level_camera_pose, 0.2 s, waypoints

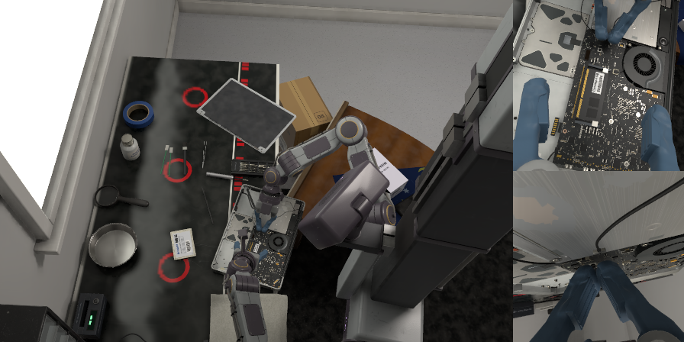R 79 1453 693, -21 71 -67, 95 0 -30, 0. L 40 1382 584, 21 70 69, 96 0 -29, 72. Base. Camera 1491, 4 85 53, 100 -4 0
R520863423479571433595500470000 L510845396521570569596500471072 B500500500

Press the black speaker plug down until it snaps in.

R520864423479571433595499469000
